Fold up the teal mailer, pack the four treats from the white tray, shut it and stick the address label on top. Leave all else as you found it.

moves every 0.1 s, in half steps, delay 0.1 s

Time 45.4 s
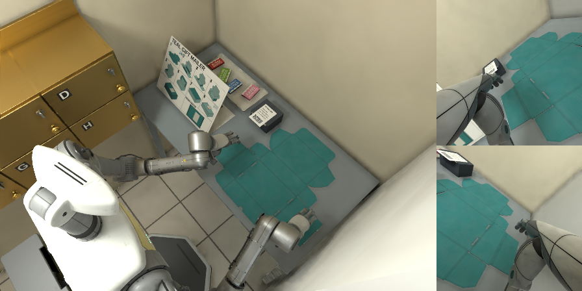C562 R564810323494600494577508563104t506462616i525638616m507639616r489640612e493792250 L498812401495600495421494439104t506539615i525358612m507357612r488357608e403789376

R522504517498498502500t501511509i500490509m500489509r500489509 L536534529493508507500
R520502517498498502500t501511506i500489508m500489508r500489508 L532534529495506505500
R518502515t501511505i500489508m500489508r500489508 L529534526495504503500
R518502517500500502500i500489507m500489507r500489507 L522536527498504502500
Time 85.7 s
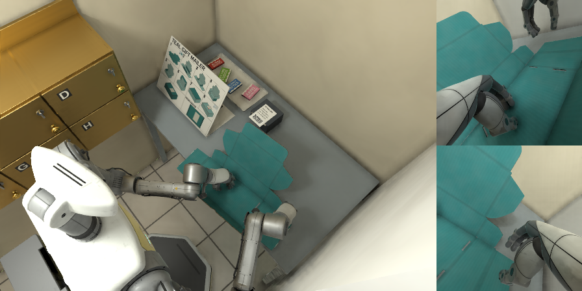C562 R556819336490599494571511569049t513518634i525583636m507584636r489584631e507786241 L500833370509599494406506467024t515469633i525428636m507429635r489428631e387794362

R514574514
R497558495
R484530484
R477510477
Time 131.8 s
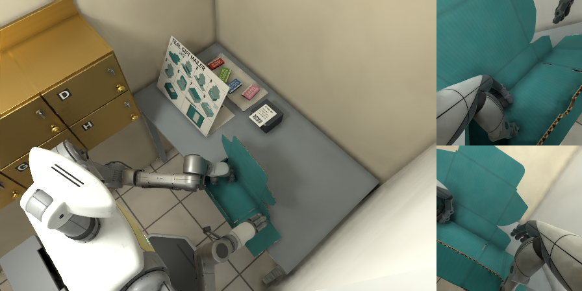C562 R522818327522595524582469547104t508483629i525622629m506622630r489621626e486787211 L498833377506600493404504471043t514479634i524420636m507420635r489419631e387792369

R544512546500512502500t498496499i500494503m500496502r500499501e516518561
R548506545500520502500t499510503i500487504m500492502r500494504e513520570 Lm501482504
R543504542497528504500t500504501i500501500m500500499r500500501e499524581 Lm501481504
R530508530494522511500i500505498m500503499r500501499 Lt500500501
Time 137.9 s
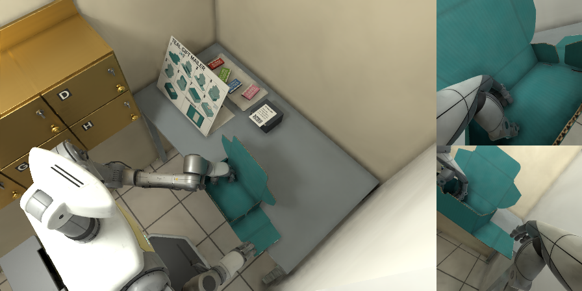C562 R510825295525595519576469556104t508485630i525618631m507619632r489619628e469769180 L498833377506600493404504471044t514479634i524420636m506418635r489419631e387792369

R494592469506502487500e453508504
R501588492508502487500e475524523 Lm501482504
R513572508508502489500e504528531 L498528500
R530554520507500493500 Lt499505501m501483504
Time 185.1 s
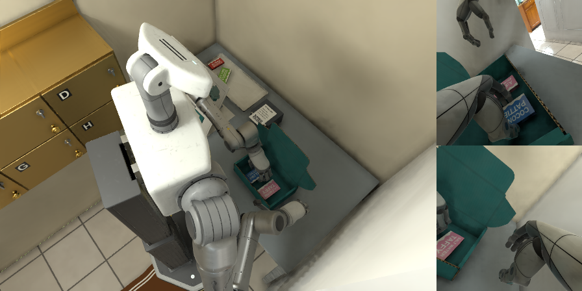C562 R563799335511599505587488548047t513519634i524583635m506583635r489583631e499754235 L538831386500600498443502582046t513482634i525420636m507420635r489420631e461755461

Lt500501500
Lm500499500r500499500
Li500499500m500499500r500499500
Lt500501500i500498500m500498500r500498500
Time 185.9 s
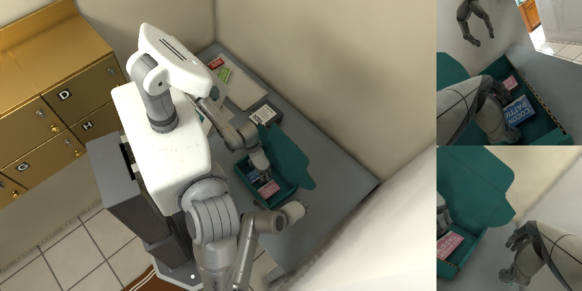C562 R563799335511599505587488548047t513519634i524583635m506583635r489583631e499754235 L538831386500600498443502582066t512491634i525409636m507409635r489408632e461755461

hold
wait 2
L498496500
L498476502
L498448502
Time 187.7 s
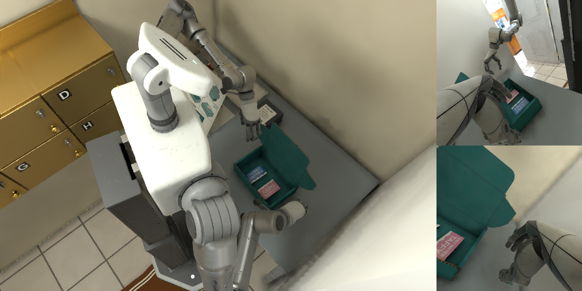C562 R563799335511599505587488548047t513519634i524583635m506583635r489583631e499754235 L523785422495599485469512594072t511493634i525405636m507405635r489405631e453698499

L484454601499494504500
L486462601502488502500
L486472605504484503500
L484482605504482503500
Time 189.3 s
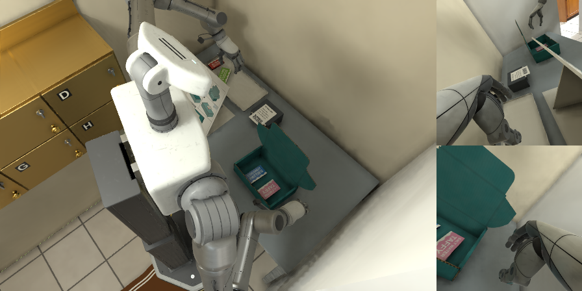C562 R563799335511599505587488548047t513519634i524583635m506583635r489583631e499754235 L506792513501600494415505552072t511493634i525405636m507405635r489405631e428686499

L480570574506474501500e517560496
L481578564506478501500e523570493
L488580543504484501500e528574490
L493574523504492501500e528570488
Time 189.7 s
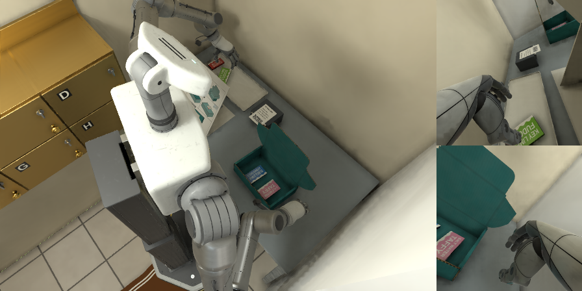C562 R563799335511599505587488548047t513519634i524583635m506583635r489583631e499754235 L502809529501600497407503536072t511493634i525405636m507405635r489405631e433701497

L497552506504496501500e519548491
hold
hold
hold
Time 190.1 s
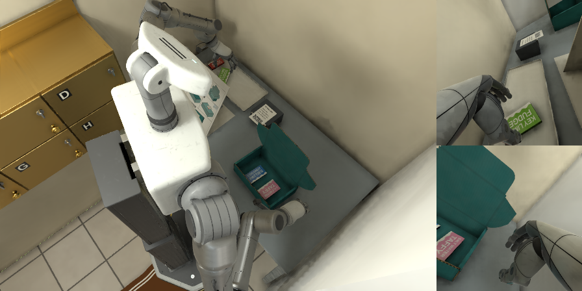C562 R563799335511599505587488548047t513519634i524583635m506583635r489583631e499754235 L501818531501600498406502533072t511493634i525405636m507405635r489405631e435707496

L498498498
L500506498t500501500i499499500m500499500r500499500
L501528496500502500500
L501546494i500499500
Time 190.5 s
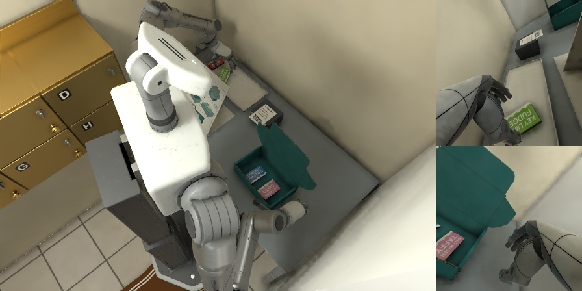C562 R563799335511599505587488548047t513519634i524583635m506583635r489583631e499754235 L501819531501600498406502534073t511494634i525405636m507404635r489404631e436710495

L501550494500502500500
L501542494
L499534496
L498526498
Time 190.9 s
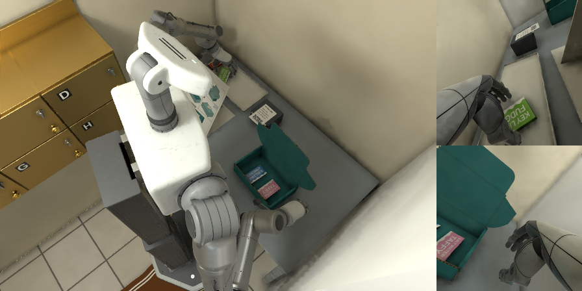C562 R563799335511599505587488548047t513519634i524583635m506583635r489583631e499754235 L502830531501600497406502535074t511494634i525404636m507404635r489404631e441719492

hold
L501502496
hold
hold
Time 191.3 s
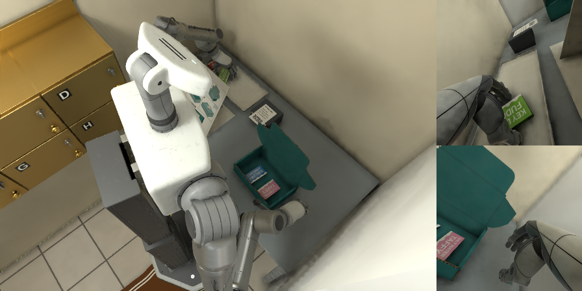C562 R563799335511599505587488548047t513519634i524583635m506583635r489583631e499754235 L502832531502600498406502535074t511494634i525404636m507405635r489404631e442721491

L500498498t500498500i500501500m500502500r500502500
L500496500t501495500i500504500m500505500r500505500
hold
Lt501496500i500504500m500505500r500505500
Lt501496500i500504500m500505500r500505500
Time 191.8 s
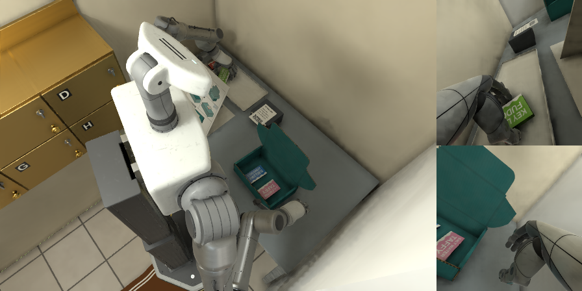C562 R563799335511599505587488548047t513519634i524583635m506583635r489583631e499754235 L502832531501600498406502535064t512490634i525408636m507410635r489409631e443721491

Lt501496500i500504500m500505500r500505500
Lt501496500i500505500m500505500r500505500
Lt501496500i500505500m500505500r500505500
Lt501496500i500505500m500505500r500505500
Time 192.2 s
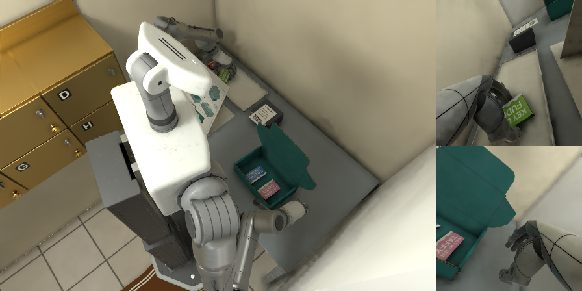C562 R563799335511599505587488548047t513519634i524583635m506583635r489583631e499754235 L502832531501600498406502535054t513485634i525414636m507416635r489416632e443721491

Lt500501500i500505500m500499500r500505500
Li500506500m500499500r500501500
Lt500496500i500501500m500501500r500501500
Lt501488499i499502499m500504499r500501500
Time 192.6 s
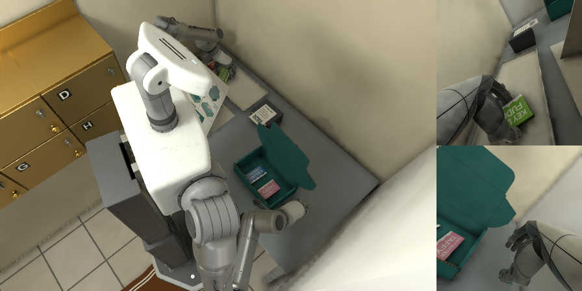C562 R563799335511599505587488548047t513519634i524583635m506583635r489583631e499754235 L502832531501600498406502535054t512487634i525418636m507416635r489418632e443721491

Lt501483498i499505499m500505499r500502499
L499496496t501484498i499507499r500503499
L501496494t501484498i500509499m500505499
Lt501485498
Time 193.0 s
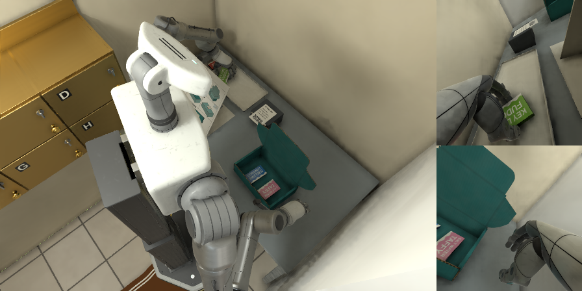C562 R563799335511599505587488548047t513519634i524583635m506583635r489583631e499754235 L502832531501600498406502535051t513484634i525418635m507417635r489418631e442721491

Lt501485498
Lt501484498
Lt501484498
L498482498t501484498e497482508
L498454498t501484498e481456518
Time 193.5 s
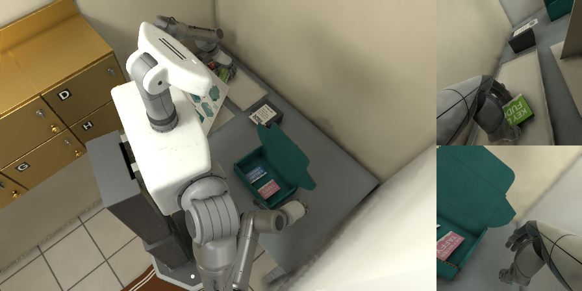C562 R563799335511599505587488548047t513519634i524583635m506583635r489583631e499754235 L502831530501600498406502535050t513484634i525418636m507418635r489418631e442719492

L499426494500502500500t501484498e468436526
L500406488500504500500t501484498e462420527
L505396478498506500500t501484498e466412524
L510394469496512499500t501484498e477416519
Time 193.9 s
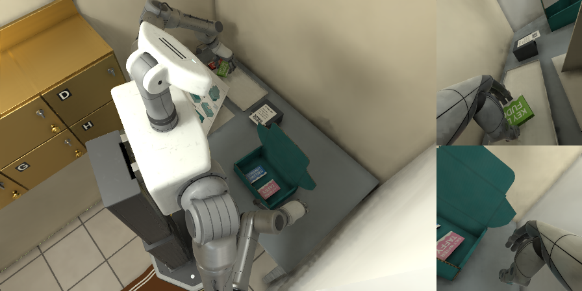C562 R563799335511599505587488548047t513519634i524583635m506583635r489583631e499754235 L503813528501600498407502537050t513484634i525418636m507418635r489418631e433702497

L516400456496516501500t501484498
L522406442494520501500t501484498
L523414433494524503500t501484498
L524420427494528503500t501484498
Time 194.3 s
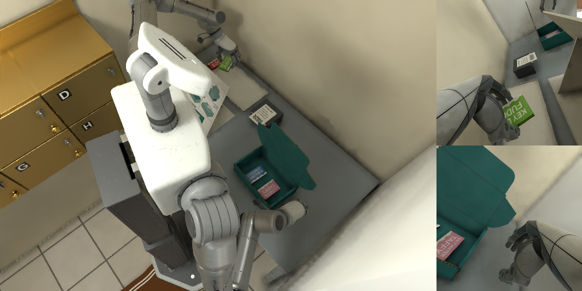C562 R563799335511599505587488548047t513519634i524583635m506583635r489583631e499754235 L507793517499600495414502550050t513484634i525418636m507418635r489418631e430686499

L525426421492528503500t501484498
L526430415492530503500t501484498e510466503
L526434413494530503500t501484498r500502500e512472502
L527440409493530505500t501484498e520482505
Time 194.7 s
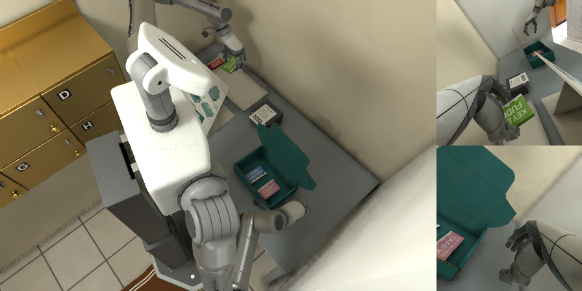C562 R563799335511599505587488548047t513519634i524583635m506583635r489583631e499754235 L512778499495599491427503568050t513484634i525418636m507418635r489418631e430677499

L525446405491530505500t501484498e524488503
L523450402491530505500t501484498
L522456400493530505500t501484498
L520460398493530505500t501484498
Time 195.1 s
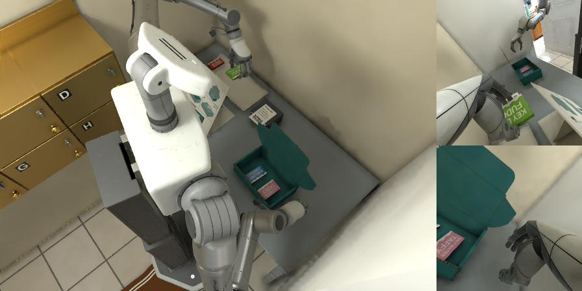C562 R563799335511599505587488548047t513519634i524583635m506583635r489583631e499754235 L518768478489599488444504582050t513484634i525418636m507418635r489418631e435675500

L519468394493528505500t501484498r500503499
L517474391495526505500t501484498
L515480389495526505500t501484498e558520502
L513488389495524505500t501484498r500502500
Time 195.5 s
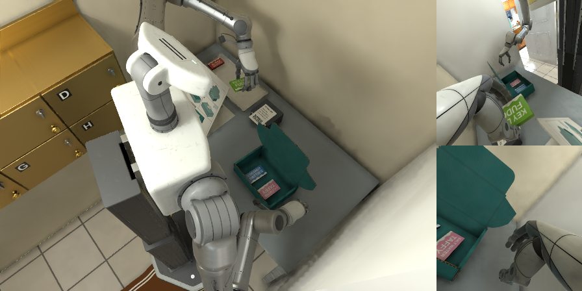C562 R563799335511599505587488548047t513519634i524583635m506583635r489583631e499754235 L521762454482598488462505592050t513484634i525418636m507418635r489418631e445679501

L511498388495522503500t501484498
L511506388495518503500t501484498
L511514392498516502500t501484498
L510522394498514500500t501484498e573544486
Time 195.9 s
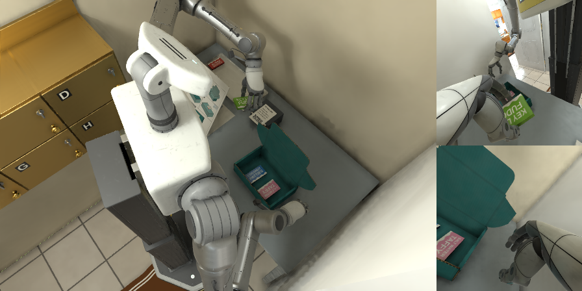C562 R563799335511599505587488548047t513519634i524583635m506583635r489583631e499754235 L524764431477597489476505597050t513484634i525418636m507418635r489418631e459687500

L512526397498510500500t501484498e573544482
L514530399498506498500t501484498
L516536401499502496500t501484498
L518540401501498494500t501484498
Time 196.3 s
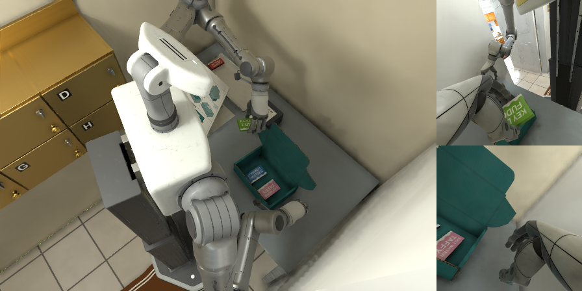C562 R563799335511599505587488548047t513519634i524583635m506583635r489583631e499754235 L528771408477597490481506598050t513484634i525418636m507418635r489418631e475699495

L521546406501492492500t501484498
L527550409501486490500t501484498
L532554414504480486500t501484498
L535556418506474485500t501484498
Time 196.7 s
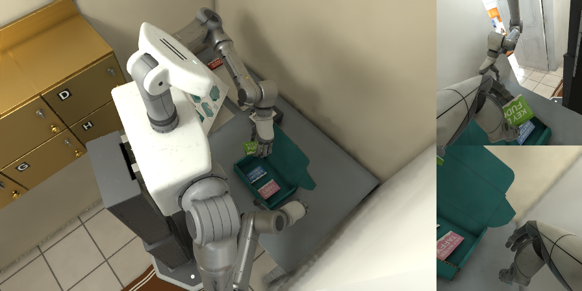C562 R563799335511599505587488548047t513519634i524583635m506583635r489583631e499754235 L534782388483598490473505596050t513484634i525418636m507418635r489418631e485716485

L539560425508470485500t501484498
L542564431508468483500t501484498
L540574441508468485500t500484498
L535584452510472487500t500484498
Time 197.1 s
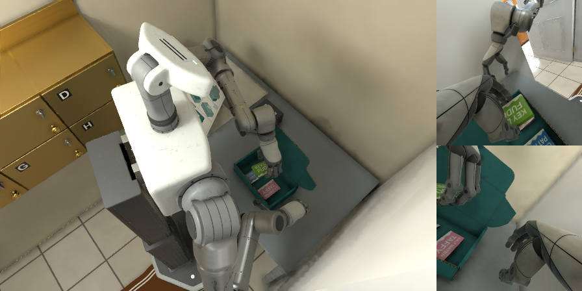C562 R563799335511599505587488548047t513519634i524583635m506583635r489583631e499754235 L544796373494600494452502588050t513484634i525418636m507418635r489418631e485739468

L525594467508478489500t500484498
L512602486505486493500t500484498
L503596496t500484498
L498580502t500484498
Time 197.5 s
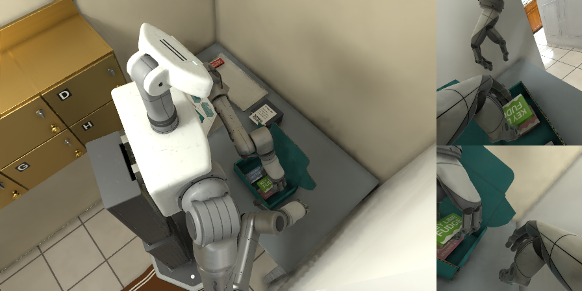C562 R563799334511599505587488548047t513519634i524583635m506583635r489583631e499754235 L548817368498600498443501582050t513484634i525418636m507418635r489418631e480753455

L497562504t500484498
L497550506t500484498
L495534503t500484498
L496516501t500484498
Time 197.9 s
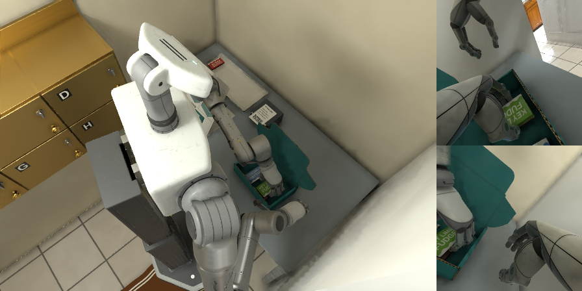C562 R563799334511599505587488548047t513519634i524583635m506583635r489583631e499754235 L548828368499600498443501582050t513484634i525418636m507418635r489418631e478756452

Lt500484498
L498498502500500498500t500484498
Lt500484498
Lt500484498
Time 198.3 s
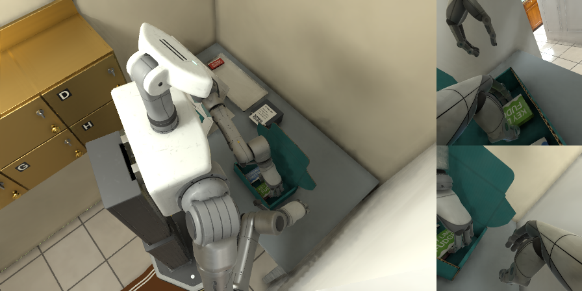C562 R563799334511599505587488548047t513519634i524583635m506583635r489583631e499754235 L548829368500600498443502582050t513484634i525418636m507418635r489418631e478757451

Lt500484498
Lt500484498
L497500504t500484498
Lt500484498
Lt500484498
Lt500484498i499508499
Lt500484498
Lt500488499i499506499m500504500
Lt500496500i500502500m500501500r500501500
L498500500t500501500i501500500m500499500r500499500
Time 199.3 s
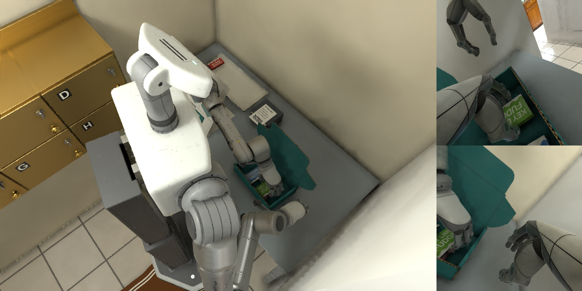C562 R563799334511599505587488548047t513519634i524583635m506583635r489583631e499754235 L548829369500600498443502582052t513486634i525418636m507417635r489418631e477757452

Li500499500
Li500499500m500499500r500499500
Lt500501500i500499500m500499500r500498500
Lt500502500i500497500m500497500r500496500
Lt499506500i500492500m500493500r500492500
Lt499504500r500493500
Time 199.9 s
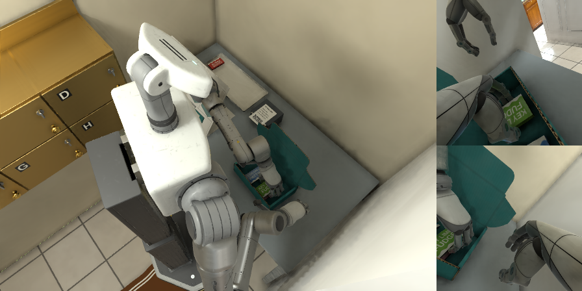C562 R563799334511599505587488548047t513519634i524583635m506583635r489583631e499754235 L548829369500600498443502582060t512489634i525413636m507413635r489412631e477757451

Lt500501500m500496500
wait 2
L498496502
L498472502
L496442501
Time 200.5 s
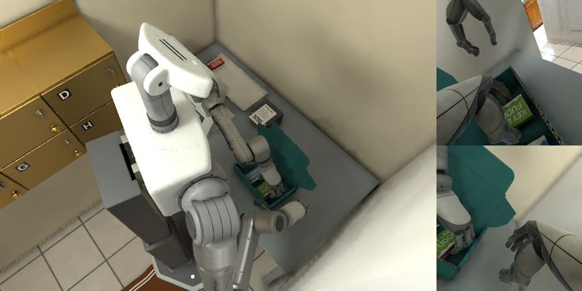C562 R563799334511599505587488548047t513519634i524583635m506583635r489583631e499754235 L548828369500600498443501582065t512490634i525408636m507409635r489408631e478756452

L495416503500502500500
L492400511498506500500
L480402526498514500500
L468410540498524502500
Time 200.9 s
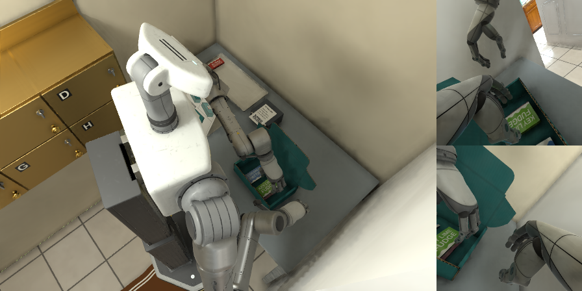C562 R563799334511599505587488548047t513519634i524583635m506583635r489583631e499754235 L547810370501600497446503584065t512490634i525408636m507409635r489408631e480748462

R498498502 L458424553496532501500
L453436564494534503500
L451444576494534503500
L452450584493534505500
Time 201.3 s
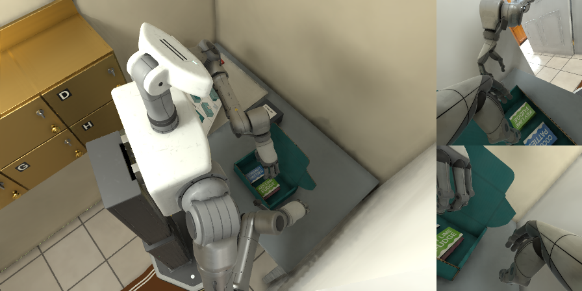C562 R563799335511599505587488548047t513519634i524583635m506583635r489583631e499754235 L538794382500600494467505594065t512490634i525408636m507409635r489408631e481727481

L458456589495528507500
L463460594497522508500
L470464599499512508500
L476466602501504508500
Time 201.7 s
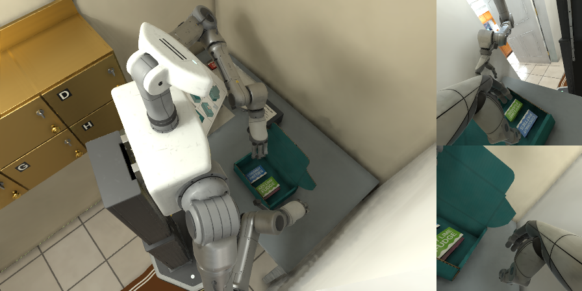C562 R563799335511599505587488548047t513519634i524583635m506583635r489583631e499754235 L529785402495600492485508599065t512490634i525408636m507409635r489408631e475702494

L484468603503494508500
L492470606505486511500
L496472606507478511500e453436518
L502474605507472511500
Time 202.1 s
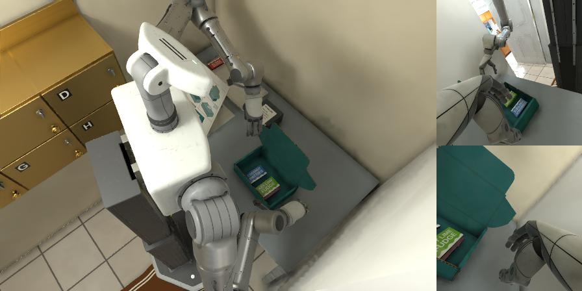C562 R563799335511599505587488548047t513519634i524583635m506583635r489583631e499754235 L526778425490599493478505598065t512490634i525408636m507409635r489408631e464686499

L504478602507468511500
L505480598507464509500
L504482589507464509500
L505484581505466509500
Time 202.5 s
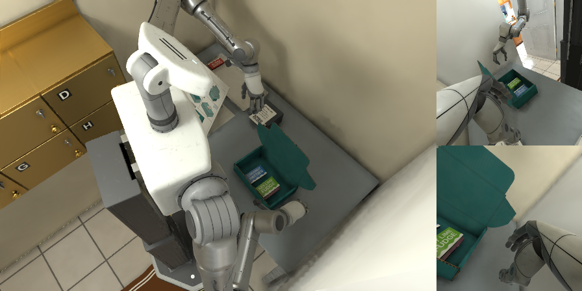C562 R563799335511599505587488548047t513519634i524583635m506583635r489583631e499754235 L526774447485599494454499589065t512490634i525408636m507409635r489408631e453678501

L506484575505466507500
L504486571505464507500
L503488567505464507500
L499488564505464507500e480480499
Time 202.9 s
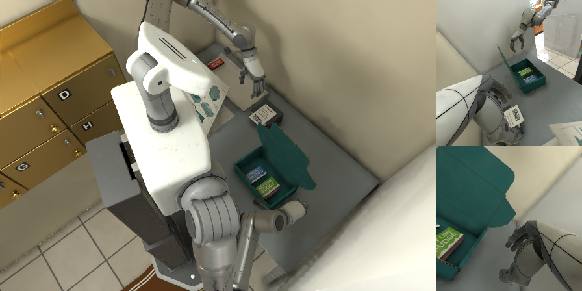C562 R563799335511599505587488548047t513519634i524583635m506583635r489583631e499754235 L527771464481598492432493573065t512490634i525408636m507409635r489408631e447674501

L500488563503464506500e486476498
L500488561503464505500e486480498
L500488559503464505500
L499488554503464505500
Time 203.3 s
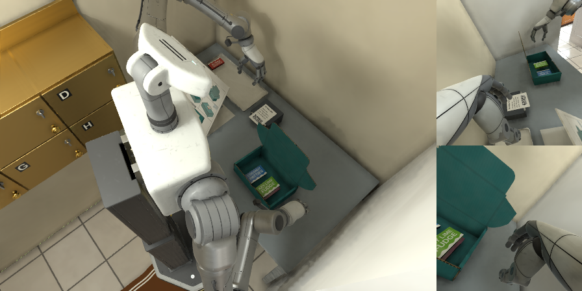C562 R563799335511599505587488548047t513519634i524583635m506583635r489583631e499754235 L527768478479597488415488552065t512490634i525408636m507409635r489408631e443669501

L495492554503464505500
L493490552503464505500
L491490549501464504500
L491490549501464504500
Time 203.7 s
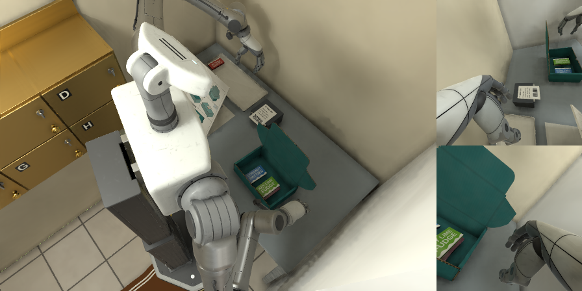C562 R563799335511599505587488548047t513519634i524583635m506583635r489583631e499754235 L526767490479596483405484526065t512490634i525408636m507409635r489408631e439667500

L490492545501464504500
L490494543501464504500
L488494545504464503500
L488496543504466503500
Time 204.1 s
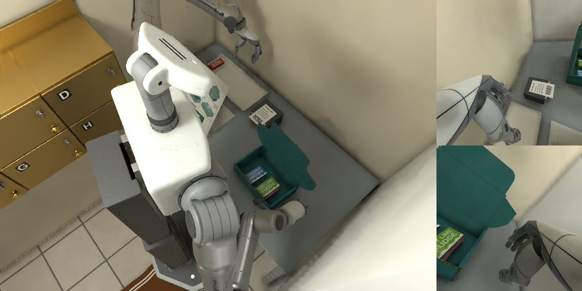C562 R563799335511599505587488548047t513519634i524583635m506583635r489583631e499754235 L524765501481596478402480499065t512490634i525408636m507409635r489408631e435665499

L486496541502466502500
L486496541502464502500
L484498540502464502500
L485500538502464502500
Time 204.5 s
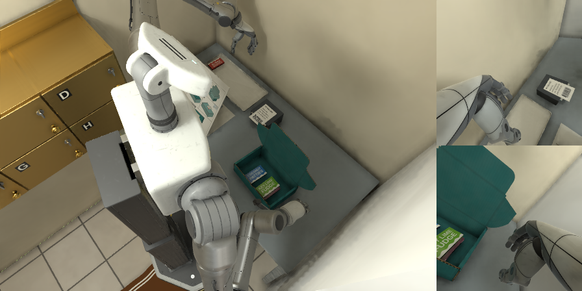C562 R563799335511599505587488548047t513519634i524583635m506583635r489583631e499754235 L521765510486596474406478472065t512490634i525408636m507409635r489408631e432664499

L483502536504464503500
L481502536504464503500
L481502534504464501500
L482506532504462501500
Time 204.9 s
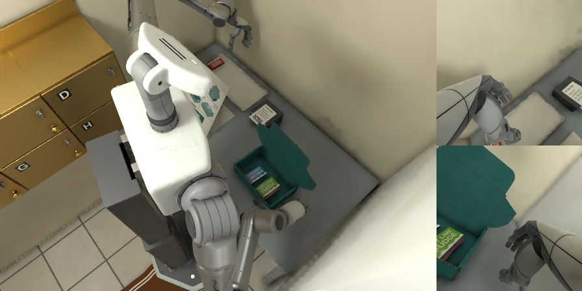C562 R563799335511599505587488548047t513519634i524583635m506583635r489583631e499754235 L517766518491596473418477447065t512490634i525408636m507409635r489408631e429664498

L482508530502464500500
L482508530502464500500
L482510530504464501500
L480512530506464501500e500502500
